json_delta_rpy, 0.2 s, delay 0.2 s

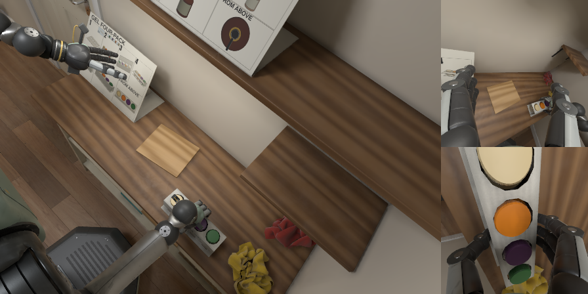R 474 -250 47, 27 -3 -96, 96 3 27, 72, tips 0 -47 145, 23 42 147, 0 43 146, -23 43 147. L 529 236 410, 75 -47 -46, -28 -86 43, 126, tips 0 76 145, 23 -74 147, 0 -74 147, -23 -74 147. Base. Camera 214 -388 1105, 46 24 -86, 69 -70 17

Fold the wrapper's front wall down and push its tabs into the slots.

{"right": {"position": {"x": -0.3, "y": -0.3, "z": -1.3}, "rotation": {"roll": -0.1, "pitch": -1.3, "yaw": 0.0}, "grip": 0.44, "thumb": {"thumb_x": 0.0, "thumb_y": 2.2, "thumb_z": -0.5}, "index": {"index_x": 0.0, "index_y": -1.1, "index_z": 0.0}, "middle": {"middle_x": 0.0, "middle_y": -1.1, "middle_z": 0.0}, "ring": {"ring_x": 0.0, "ring_y": -1.1, "ring_z": 0.0}}}
